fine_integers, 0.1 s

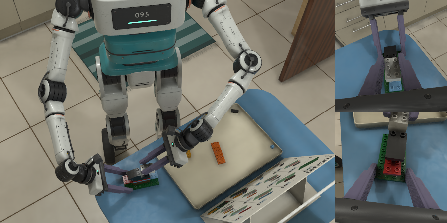R 549 -125 17, -5 73 -68, 100 7 0, 62. L 542 -54 104, 5 -75 -66, -100 -7 0, 30. Base. Camera 1241 -133 1462, -56 12 -82, 18 98 3
54859,-12464,1695,-16691,-17848,-7274,6234,54246,-5394,10437,17827,-16650,8089,3025,0,0,0

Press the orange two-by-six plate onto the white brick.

54810,-12453,1401,-16716,-17881,-7244,5247,54310,-5412,10488,17839,-16635,8101,2070,-2,0,0
